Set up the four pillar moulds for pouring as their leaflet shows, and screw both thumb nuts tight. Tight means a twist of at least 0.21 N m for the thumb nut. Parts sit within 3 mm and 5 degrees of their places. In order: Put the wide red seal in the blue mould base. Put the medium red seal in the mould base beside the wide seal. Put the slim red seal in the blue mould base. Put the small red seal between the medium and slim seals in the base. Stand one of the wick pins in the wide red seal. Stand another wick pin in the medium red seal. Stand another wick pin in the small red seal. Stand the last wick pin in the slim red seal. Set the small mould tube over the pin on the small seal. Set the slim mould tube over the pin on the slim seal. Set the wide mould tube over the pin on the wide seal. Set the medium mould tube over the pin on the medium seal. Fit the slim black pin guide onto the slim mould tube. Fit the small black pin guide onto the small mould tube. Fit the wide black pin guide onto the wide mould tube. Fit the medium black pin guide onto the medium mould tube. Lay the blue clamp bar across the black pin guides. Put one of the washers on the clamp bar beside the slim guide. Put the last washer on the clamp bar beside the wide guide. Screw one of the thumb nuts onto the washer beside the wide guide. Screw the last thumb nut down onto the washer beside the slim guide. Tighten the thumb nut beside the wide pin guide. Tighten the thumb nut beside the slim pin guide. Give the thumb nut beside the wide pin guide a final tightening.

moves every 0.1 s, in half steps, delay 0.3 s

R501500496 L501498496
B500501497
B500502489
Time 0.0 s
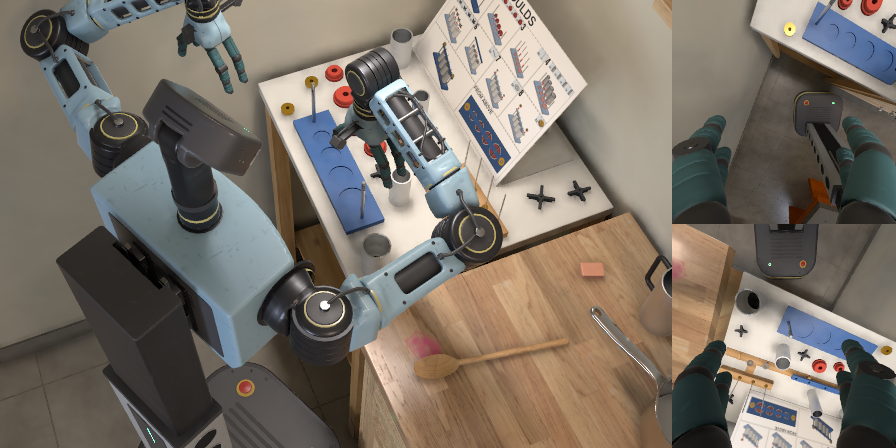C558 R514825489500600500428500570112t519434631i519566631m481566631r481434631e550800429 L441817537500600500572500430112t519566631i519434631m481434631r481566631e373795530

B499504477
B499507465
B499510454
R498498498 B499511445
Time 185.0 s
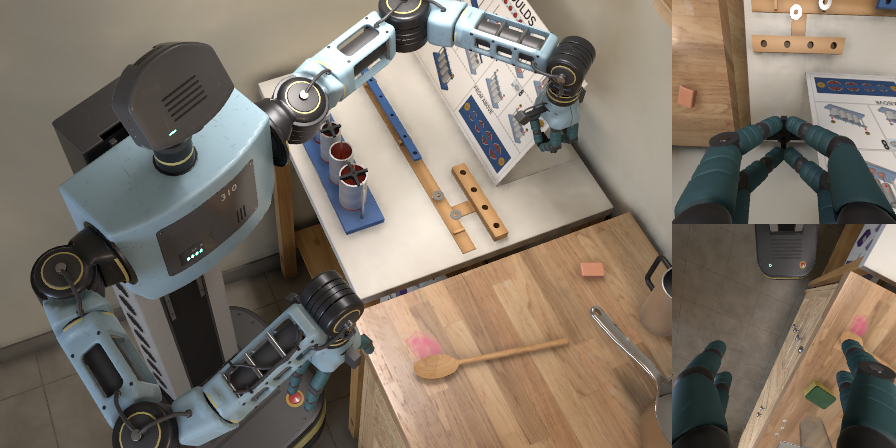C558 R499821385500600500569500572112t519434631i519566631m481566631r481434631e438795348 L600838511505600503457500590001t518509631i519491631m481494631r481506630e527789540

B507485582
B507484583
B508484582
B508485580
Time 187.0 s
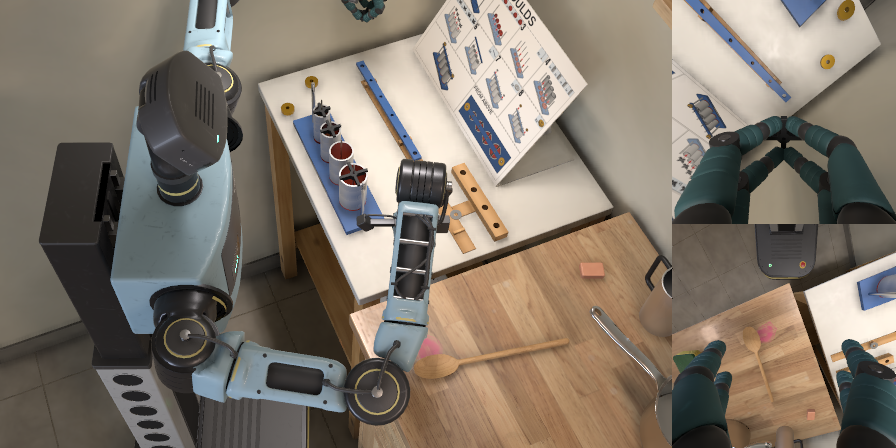C558 R530821433500600500500500600112t519434631i519566631m481566631r481434631e512795364 L515838594502600505406500535001t518509631i519491631m481494631r481506630e443789564

L473508368500620500500
L471514355500632500500
L470516349498636502500e458496493
L470518349498638502500
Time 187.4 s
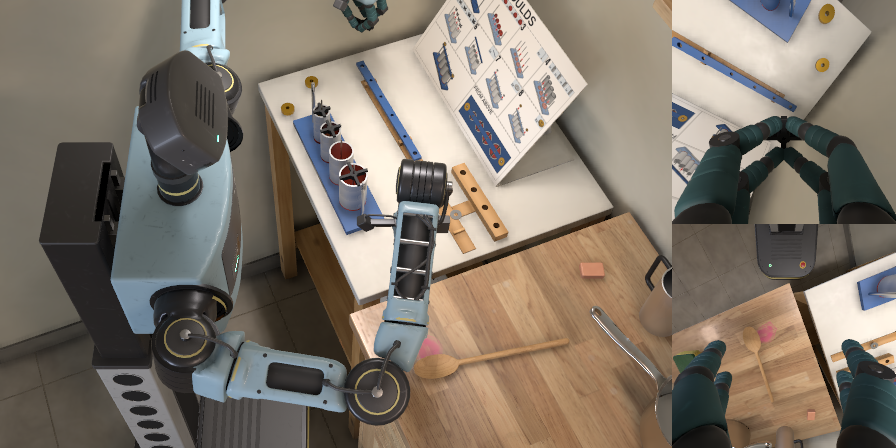C558 R530821433500600500500500600112t519434631i519566631m481566631r481434631e512795364 L514836583504600505425499566001t518509631i519491631m481494631r481506630e438787564

L470518349498640502500
L470518349498640502500
L471516347498640502500
L471516347498638502500
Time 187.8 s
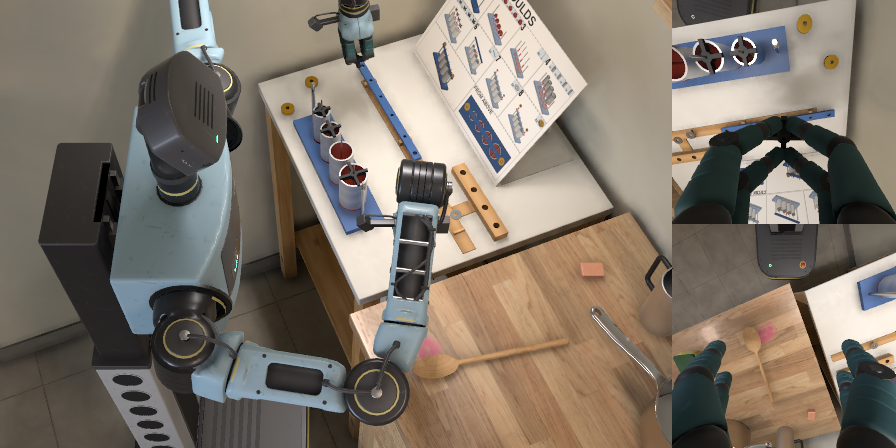C558 R530821433500600500500500600112t519434631i519566631m481566631r481434631e512795364 L510839560506600502487498599001t518509631i519491630m481494631r481506630e430785563

L472516349498636502500
L473518357498628502500
L477520385498606502500
L483522415498578502500
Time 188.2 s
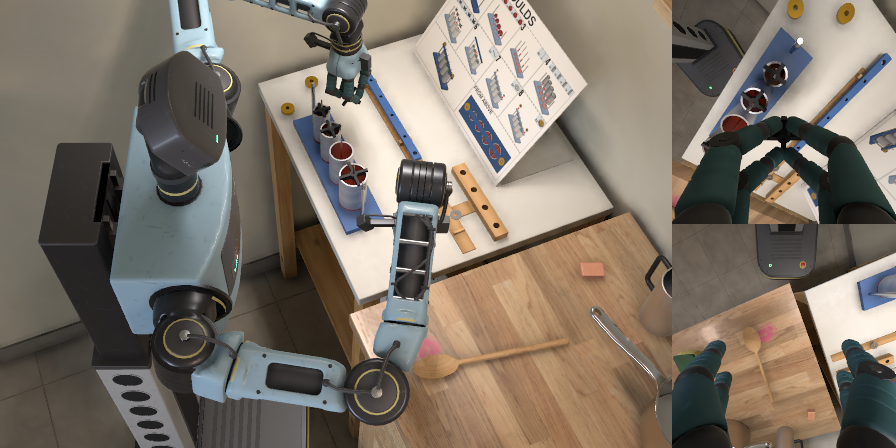C558 R530821433500600500500500600112t519434631i519566631m481566631r481434631e512795364 L506842537505600498557498582001t518509631i519491630m481494631r481506630e430785563

L488518449498546502500
hold
hold
hold
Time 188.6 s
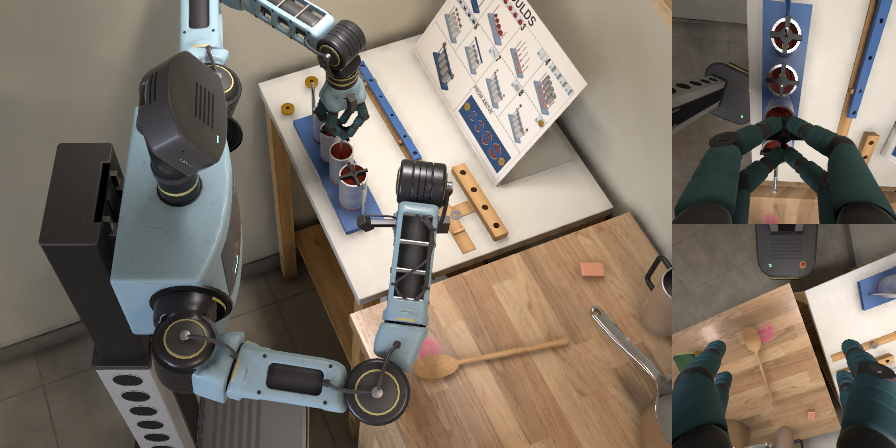C558 R530821433500600500500500600112t519434631i519566631m481566631r481434631e512795364 L503845520502600496592499540001t518509631i519491630m481494631r481506630e437787564

hold
hold
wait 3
L496500499
Lt500495498i500511495
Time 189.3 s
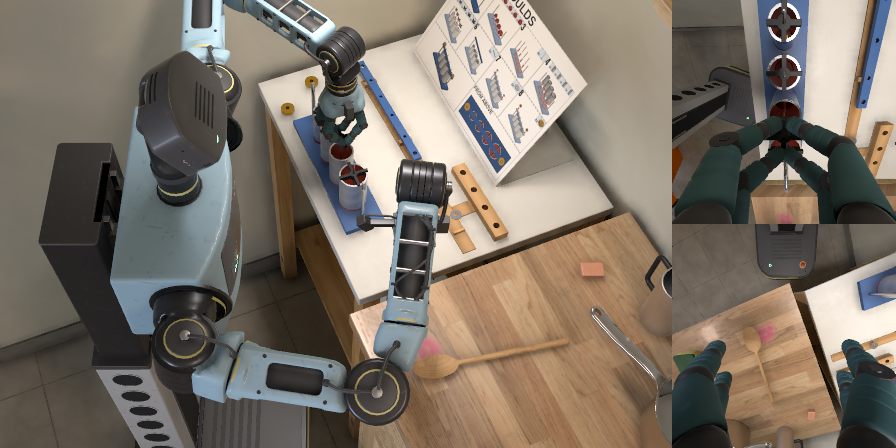C558 R530821433500600500500500600112t519434631i519566631m481566631r481434631e512795364 L502846518502600495594500534001t518509631i519491630m481494631r481506630e438787564

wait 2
L498506498500498498500
L498514498500496498500
L498524498
L499530496
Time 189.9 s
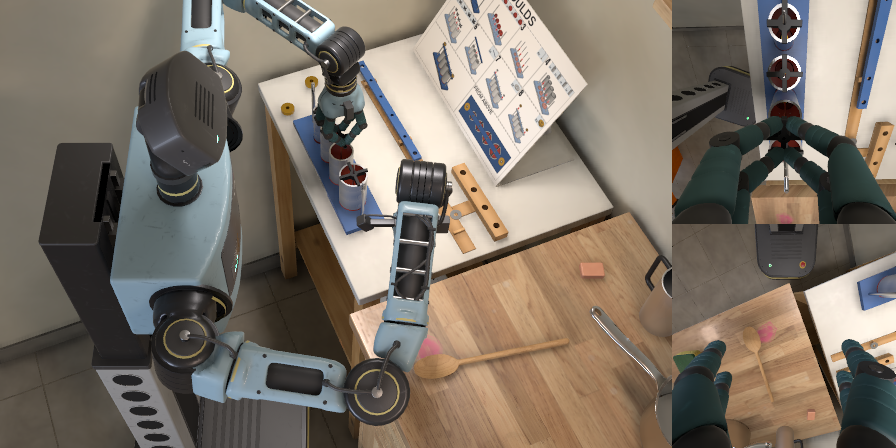C558 R530821433500600500500500600112t519434631i519566631m481566631r481434631e512795364 L502846518502600495594500534001t518509631i519491630m481494631r481506630e438787564

L498536498
L498538498
L498540498
L498540498
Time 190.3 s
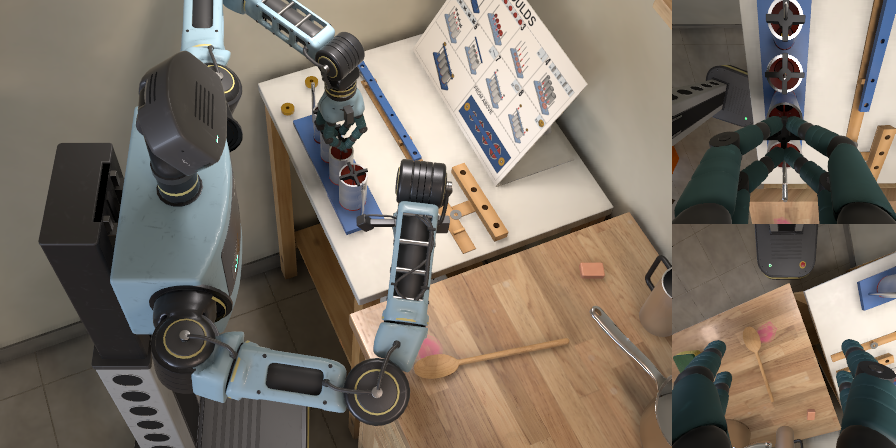C558 R530821433500600500500500600112t519434631i519566631m481566631r481434631e512795364 L502850518502600495593500536001t518509631i519491630m481494631r481506630e438787564

L498530498
L498518500
hold
hold
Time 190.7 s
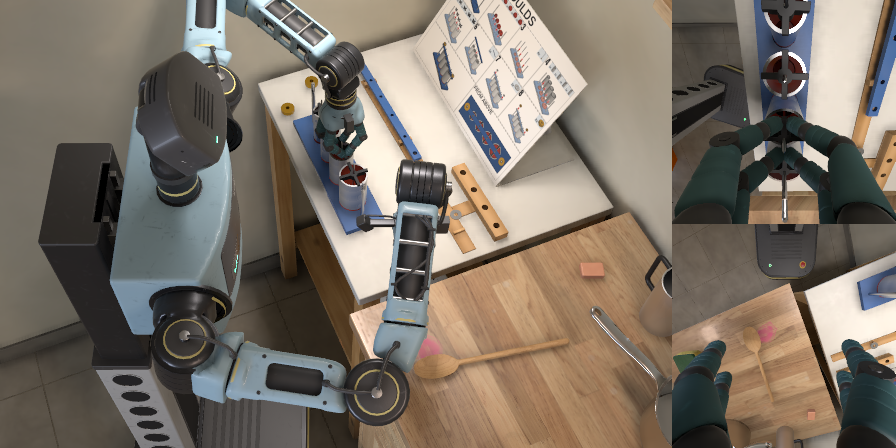C558 R530821432500600500500500600112t519434631i519566631m481566631r481434631e512795364 L503856518503600495593499536001t518509631i519491630m481494630r481506630e439788564

hold
hold
hold
hold
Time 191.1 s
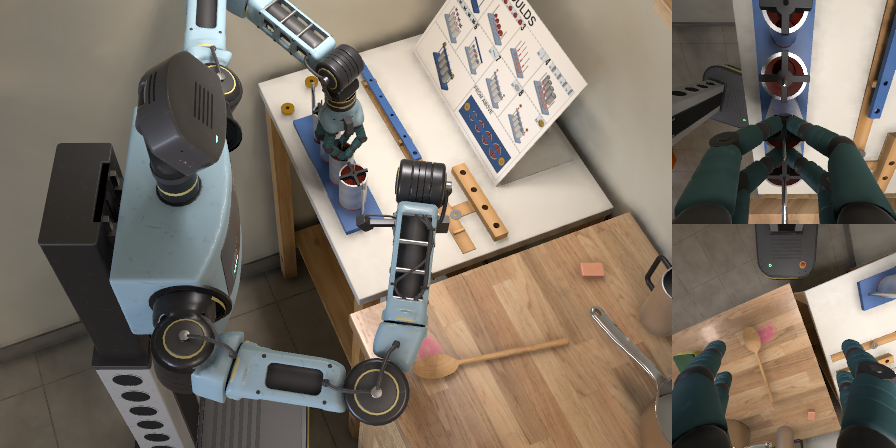C558 R530821433500600500500500600112t519434631i519566631m481566631r481434631e512795364 L503857518503600495593499536001t518509631i519491630m481494630r481506630e440788564

Lt500496499i500507497m500506498r500494498
Lt500499499i500502499m500502499r500498499
Lt500501500i500499500m500499500r500501500
Lt500504500i500497500m500496500r500504500
Lt500506500i500495500m500493500r500507500
Lt500508500i500492500m500489500r500510500
Lt500508501i500491501m500491501r500509501
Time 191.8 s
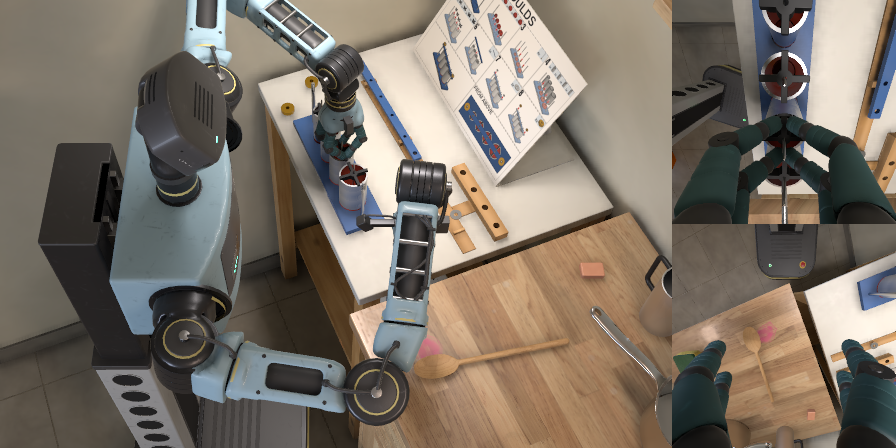C558 R530821433500600500500500600112t519434631i519566631m481566631r481434631e512795364 L503858519503600495593499536003t518510631i519490631m481494630r481506630e440788564

Lt500507501i500491501m500495501r500505501
L496494497i500493501
L498474498t500503501i500497501
L500446502t500496499i500506499m500506498r500494498e490502500
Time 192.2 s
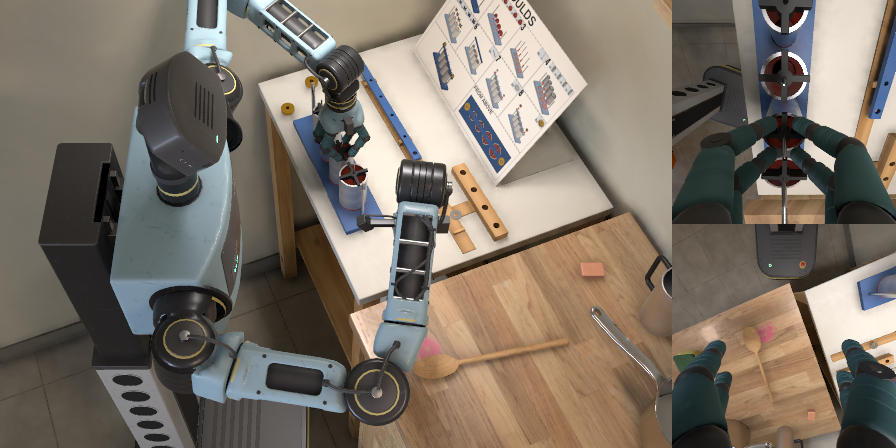C558 R530821433500600500500500600112t519434631i519566631m481566631r481434631e512795364 L503858518503600495593499536016t518516630i519484630m481485631r481516631e440788564

L503412513t500490497i500515495m500513495r500487495e488504498
L512402531502498500500t500486495i500521492m500519492r500481492e490502498
L534446564t500499500i500501500m500500501r500499500
L555506597504498503500t500505502i500492503m500491503r500509503
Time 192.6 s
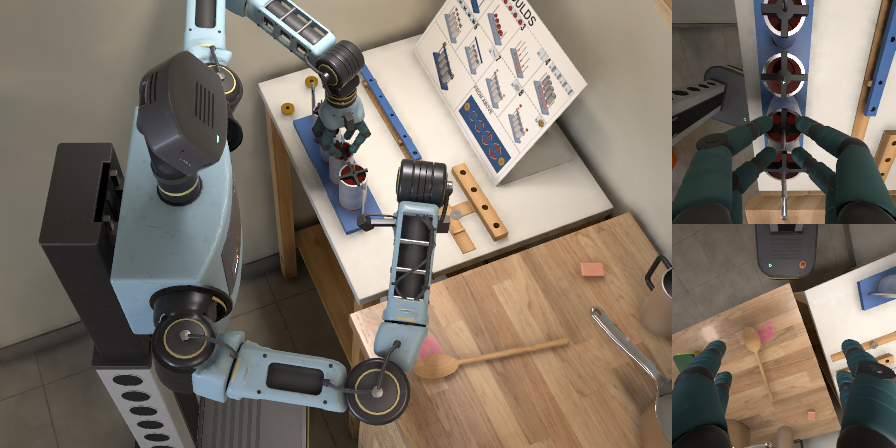C558 R530821433500600500500500600112t519434631i519566631m481566631r481434631e512795364 L503853519503600495593499536019t518517631i519483631m481486631r481515630e439788564

L571560619504498503500t500507503
L577588631505498503500m500493502
L576600633506496501500r500503501
L574600632i500499501
